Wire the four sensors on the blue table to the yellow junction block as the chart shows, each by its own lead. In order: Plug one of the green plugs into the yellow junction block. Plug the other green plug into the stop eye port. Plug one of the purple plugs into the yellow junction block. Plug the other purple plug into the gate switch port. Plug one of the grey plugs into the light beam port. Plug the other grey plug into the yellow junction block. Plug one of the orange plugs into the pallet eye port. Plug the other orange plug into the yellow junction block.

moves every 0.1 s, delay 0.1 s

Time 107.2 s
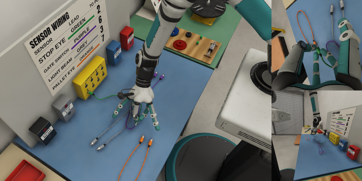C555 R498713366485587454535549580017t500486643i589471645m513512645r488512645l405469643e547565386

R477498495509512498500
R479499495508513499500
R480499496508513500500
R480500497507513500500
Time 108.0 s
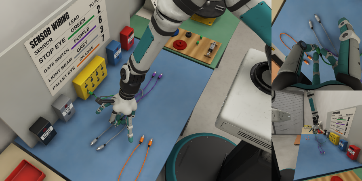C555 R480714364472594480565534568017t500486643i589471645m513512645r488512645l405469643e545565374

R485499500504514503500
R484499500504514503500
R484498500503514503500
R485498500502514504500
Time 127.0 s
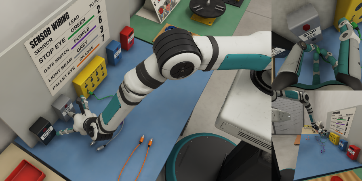C555 R435728376443563553566573485016t500486643i589471645m513512645r488512645l405469643e527603353

R500498504490501503500
R500498505489501504500
R500498505489501504500
R500498505489501504500
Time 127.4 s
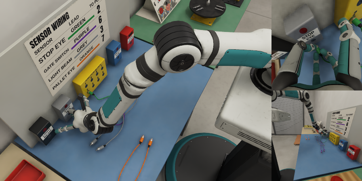C555 R434728378441567544562573472016t500486643i589471645m513512645r488512645l405469643e527600357

R500498505489501503500
R500498505488501503500
R500498505489501504500
R500499503492500503500
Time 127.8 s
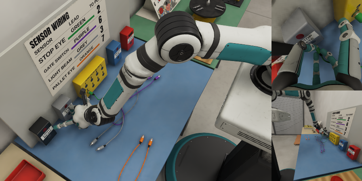C555 R434728379439571534559570460016t500486643i589471645m513512645r488512645l405469643e528597362

R500498502494500502500
hold
hold
hold
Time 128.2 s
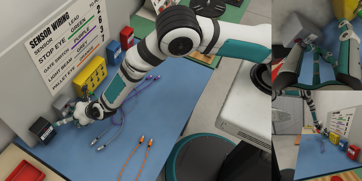C555 R433727380437572530557569456016t500486643i589471645m513512645r488512645l405469643e528596364

hold
R501499501
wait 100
R500499499
R499499499
R499499500
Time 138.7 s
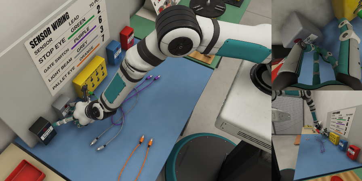C555 R433728379437572530557569456016t500486643i589471645m513512645r488512645l406469644e528597364

R498499501
R498499501
R497499501
R497499502
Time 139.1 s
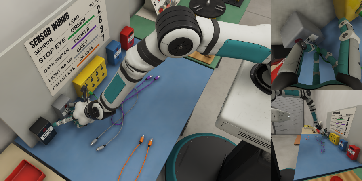C555 R432728380436572529557569456016t500486643i589471645m513512645r488512645l408470645e528597364

R497499502
hold
hold
hold
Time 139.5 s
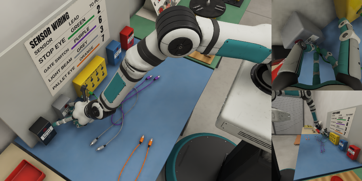C555 R432728380436571528557569456016t500486643i589471645m513512645r489513645l409471645e528597364

hold
hold
Rm496499499
hold
hold
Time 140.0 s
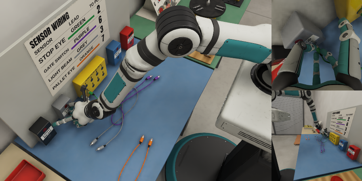C555 R432728380436571528557569456016t500486643i589471645m512512645r489513645l409471646e528597364

hold
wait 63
R498499501502502500500
R499498501502502501500
R499498501504502502500
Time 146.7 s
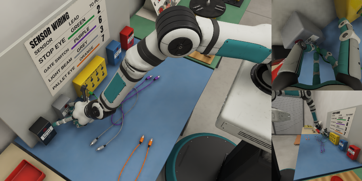C555 R432728380435570529556570456016t500486643i589471645m512512645r489513645l409471646e527598364

R500498501505502504500
R500498500505502504500
R500497499505502504500
R500496499505502505500
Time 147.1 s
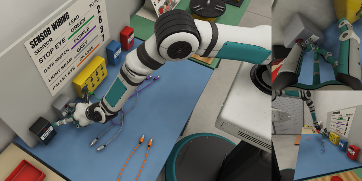C555 R432727380432565535552576460014t500486643i589471645m510512645r490512645l409471646e527599362

R501497500505501505500
R501497499505501505500
R501497499505501505500t500501500
R501498499504501504500
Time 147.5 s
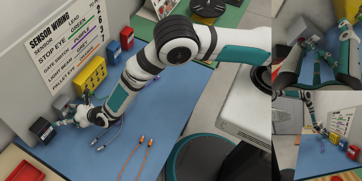C555 R432727380428557540546582465012t500487643i589471645m509511644r492511644l409470645e527602360

R501498499502501503500r500499500
Rm499499500
R501498500
R502499501501500500500
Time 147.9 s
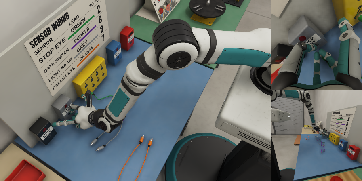C555 R432726379427555541543583466011t500487643i589471645m508511644r492511644l406469644e527603359

R502499501t500501500r501499500
hold
Rl496499497
R502499500500499499500t500498501i506498497m501501501r499502501l489497493
R502500499499498498500t500495502i515495491m502504502r497504502l485495489
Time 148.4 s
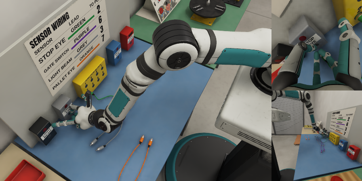C555 R432726379427555541544583467009t500488644i590471645m508511644r492510644l405469643e527603359

R502501499499497497500t500489503i518494489m505508502r494508502
R503502498500495496500t500494502i516495489m503504502r497505502l492497493
R503502497500495496500t500494501i511497491m504505501r496505501l496499496
R503502497499495496500t500494501m504506501r496506501l495498495
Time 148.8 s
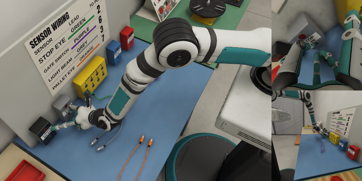C555 R432728378428558537550581469024t500480646i608465634m512516646r488516646l393465634e527601360

R502502497499494495500t500492500m505507500r495507500
R503502497500494495500i504499496
R503502497500495495500i504499496l498500498
R503502497499495496500l499500499
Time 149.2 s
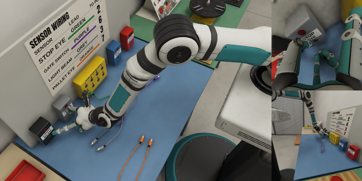C555 R433730377430564531559577474040t500472646i609465633m516523646r483523646l388463630e527600361

R501501497499496497500
R501501498500497498500
R501500499500499499500
hold
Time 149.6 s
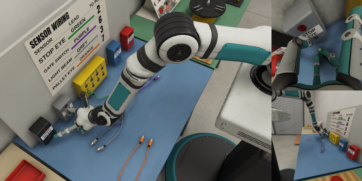C555 R433731375431567528562574476041t500472646i609465632m517523647r483523646l388463629e527600362

hold
R502501502500494500500
R503504503500489500500
R503506503499491500500
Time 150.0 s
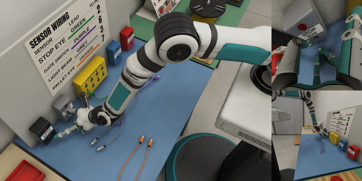C555 R433731376430567524564574479041t500472646i609465632m517523647r483523646l388463629e527600364

R502506501
R501505500
R501503499t500501500m499499500r501499500
R501502500t500500501m500499500r500500501
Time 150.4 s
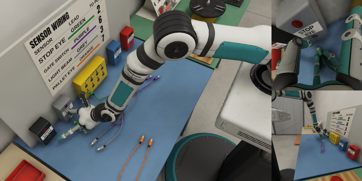C555 R433734376429567519565574482041t500472646i609465632m517523646r483523646l388463629e526602365

R502503500t500503499i503499497m498498499r502498499l501500501
Rt500508497i500499500m496495498r504495498l503501503
R502503501t500513494i497501502m493492496r507492496l506502505
R501502501t500508496i494502505m495495497r505495497l506502505
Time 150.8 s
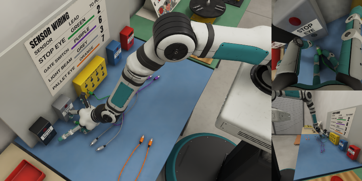C555 R434735376429567519565574482031t500477645i609465633m515518645r485519645l389464630e526603365

Rt500506498i493502505m496496498r504496498l506502505
R501498500t500504499i494502505m496497498r504497498l506502505
Ri494502504l506502504
Rt500503499i494502504m495497498r505497498l506502504
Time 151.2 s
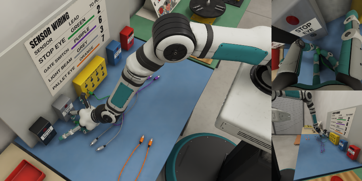C555 R434735376429567519565574482019t500485641i602467638m513513643r487514643l396466636e526603365

Ri497501502l506502504
Ri497501502m495497499r505497499l506502504
Rt500501500i497501502l507502504
Rt500501500i498501501r505497498l507502504
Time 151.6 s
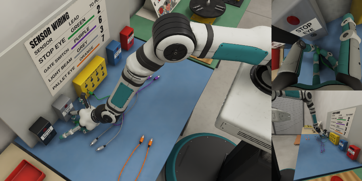C555 R434735376428567519565574482015t500488641i597469642m512511643r487512644l404469642e526603365

Rt500502500m494498498r506497498l506502503
Ri499500500m494498498l505502502
Ri498500501m494498498
Rt500490506i517494487m501507503r500506503l478493485
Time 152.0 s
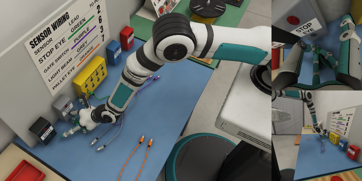C555 R434735376428567519565574482013t500489641i595469643m512510643r488511644l411471645e526603365

Rm501508504r500507504l480494488
Rt500493505i516495488m499506503r501505503l480493486
Rt500499501m498502501r502501500l492497493
Rt500506498i500501500m495497498r504496497l498499498
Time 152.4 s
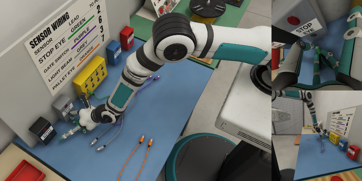C555 R434735376428567519565574482025t500480647i612464630m513516647r487516647l390464632e526603365

Rt500510495i496501503m493493496r507492495l506502505
Rt500508496i493502506m494494496r506494496l506502505
Rt500507496i494502505m493493495r508493495l506502505
Rt500505498i496501503m492495496r508494496l506502505
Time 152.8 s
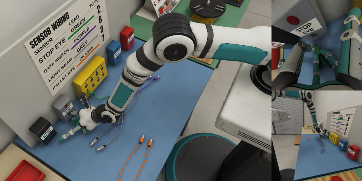C555 R434735376428567519565574482013t500490642i604466637m513511645r488511645l394465635e526603365

R501498500t500504498i497501502r508495496l506502504
Rl506502504
Rm492497497r508497497l506502504
Rt500501500i501500499r508497497l506502504
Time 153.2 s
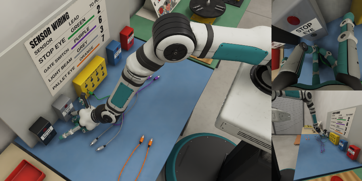C555 R434735376428567519565574482008t500494640i598468641m512508644r488508644l400467639e526603365

Rl507502504
Rr508497496l506502503
Rr508497497
Rr508498497l504502502
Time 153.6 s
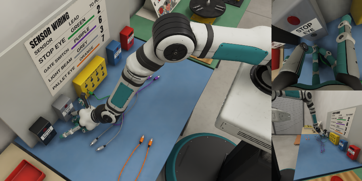C555 R434735376428567519565574482007t500494640i595469643m512507644r488507644l407470643e526603365

Rt500499501m492499498
Rt500498501m493499498r507499498
Rt500490506i518494486m499505503r501505503l478493485
Ri519494484r501506503
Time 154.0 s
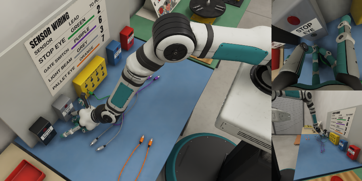C555 R434735376428567519565574482010t500491642i597469642m513508645r488508645l407470643e526603365

Rm498506502r502506502
Ri508497493m496504501r504504501
Ri504499496m495503500r505503500
Ri504499496m494502499
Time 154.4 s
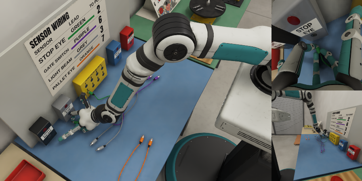C555 R433735376428567519565574482020t500484646i611464631m513514648r487514648l388464630e526603365

Ri501500499r506501499
Rm493501498r506500498
Rr507500498
Ri501499499m492501498
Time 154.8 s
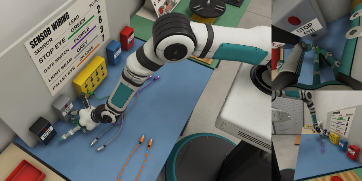C555 R433735376428567519565574482020t500484647i612464630m512514648r488515648l388464630e526603365

Rr508499497
R502498501m491500498
R502497501r509499497
R501495501i502500498m490500498
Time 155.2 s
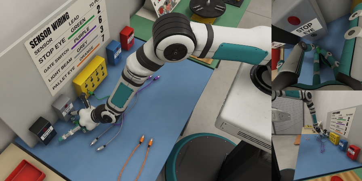C555 R434735376428567519565574482020t500484647i612463630m512514648r488514648l388464630e526602365

R501492501m490499497
R501490501500501500500r510498496
R501490501500502500500m489498496
R502490500500504500500r511497496
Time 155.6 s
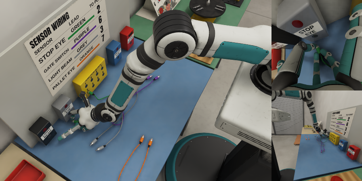C555 R433732376429567520565574482020t500484647i611463630m512515648r488514648l388464630e527600365

R503490501501505500500i503500497m488497496
R503490501501507500500m488497495r512497496
R503491502500509500500r512497495
R503492502500510501500i506499495m488497495r513497495
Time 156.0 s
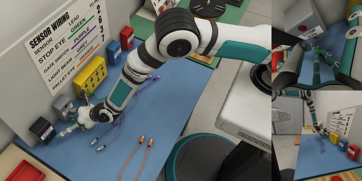C555 R434729376431567527563574476019t500484647i611464630m511514648r488514648l388464630e528597363

R503493502500510501500i503499497m487497495r513496495
R503494501500509500500i500500501m487497494
R502495501500508500500i498500502r514496494
R502496501500506500500m486497494
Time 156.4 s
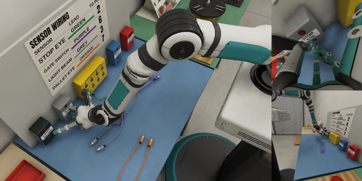C555 R435726377435567536559574468018t500484647i614463628m511514647r488513647l388464630e528597360

R502498501500504500500m486497494
R502498501500503500500r515497494
Rm485497494
hold
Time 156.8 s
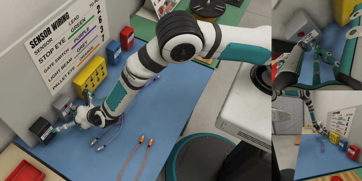C555 R435726378437567539557574465018t500484647i613463629m511513647r489513647l388464630e528597359

Rr516497493
Rm484497493
hold
R500498501500499500500r516497493
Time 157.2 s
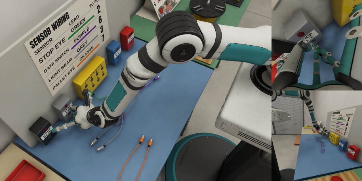C555 R435726378437567539557574465018t500484647i613463629m511513647r489513647l388464630e528597359

R499499502499498499500m483497493r517497493
R497499502499498498500
R496499503499497498500
R496499503m482497493r518497493
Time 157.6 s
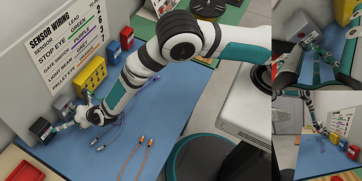C555 R434726378437569536560572466018t500484646i613463629m511513647r489513647l388464630e528597361

R497499503499499499500
R498499502r518497492
R498499502
R499499502m481496492r519496492
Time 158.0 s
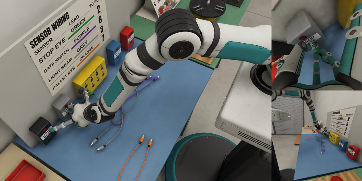C555 R432726379438570535561571466018t500484646i613463629m511513647r489513647l388464630e528597362

R499499502
R499498503
Rm480496492r520496491
hold
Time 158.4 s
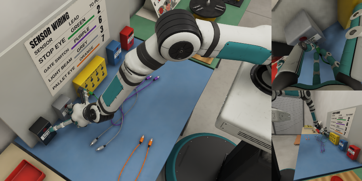C555 R432726379438570535562571466018t500484646i613463629m511513647r489514647l388464630e528597362

hold
R501499501
R502499500m479495491r521495491
R502498499501502502500
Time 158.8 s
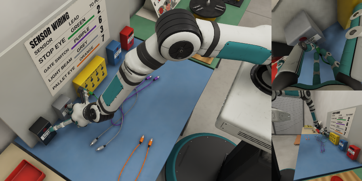C555 R432727379438570535562571466018t500484646i613463629m511513647r489514647l388464630e528597362

R503498500502504503500r521495490
R503499500502504503500r522495490
R502499500501503502500m478496490
R501498501
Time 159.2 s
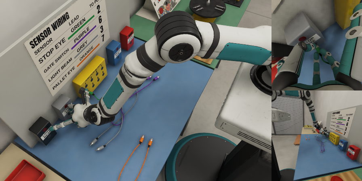C555 R432726379437568539558574465018t500484646i613463629m511513647r489514647l388464630e527598360

R500498502r522495489
R499498502r523495489
R499499502r523494489
R498498502m477496489
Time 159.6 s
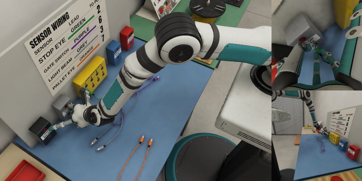C555 R432726380438567539557574464017t500484646i613463629m511513647r489514647l388464630e527599360

R497498502r523494488
hold
Rr524494488
hold
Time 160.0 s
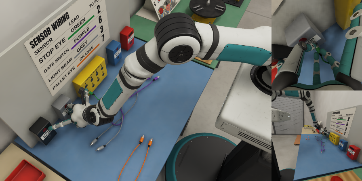C555 R431726380438568539557574464018t500484646i613463629m511513647r489514647l388464630e527599360

Rm476496489
Rm476496488
R499498501500499501500r525494487
R498498501500498501500
R498498502500498501500m475496488
R498497502500498501500r525493487
